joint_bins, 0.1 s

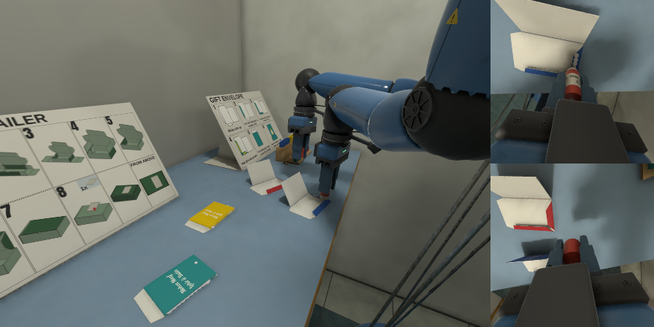R joints -6 7 93 6 -99 6, 475 -151 89, 0 10 -100, 2 -100 -10, 26. L joints -49 4 88 -3 -90 51, 343 -77 47, 6 0 -100, 2 -100 0, 24. Torso joints 746. Base. Camera 126 468 321, 65 -68 -35, -73 -69 -2

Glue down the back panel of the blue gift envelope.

128 128 128 128 128 128 0 131 125 133 134 126 125 0 128 128 128 128
